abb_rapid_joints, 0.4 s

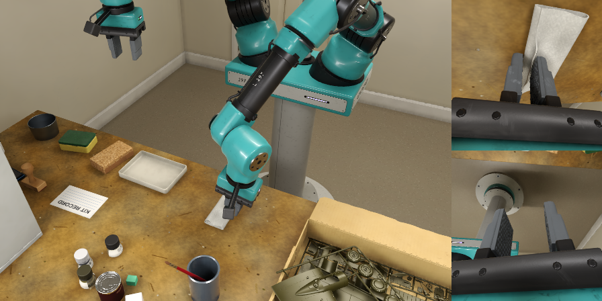R joints -12 30 92 -22 65 6, 639 -232 327, 0 0 -100, 29 -96 0, 41. L joints -10 60 85 -16 38 26, 712 106 26, 0 -17 -99, 6 -98 17, 14. Camera 1291 421 729, -68 -39 -63, -49 87 -1
T_ROB_R: MoveAbsJ [-12.2,29.8,91.8,-21.9,64.6,5.7], vmax, fine, tool0;
T_ROB_R: g_MoveTo 41.4;
T_ROB_L: MoveAbsJ [-9.8,60.1,84.5,-16.3,38.2,26.4], vmax, fine, tool0;
T_ROB_L: g_MoveTo 13.7;

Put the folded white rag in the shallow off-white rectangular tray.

T_ROB_R: MoveAbsJ [-15.5,36.0,92.1,-22.6,59.3,-6.0], vmax, fine, tool0;
T_ROB_R: g_MoveTo 39.9;
T_ROB_L: MoveAbsJ [-10.5,58.5,85.6,-20.2,40.1,30.0], vmax, fine, tool0;
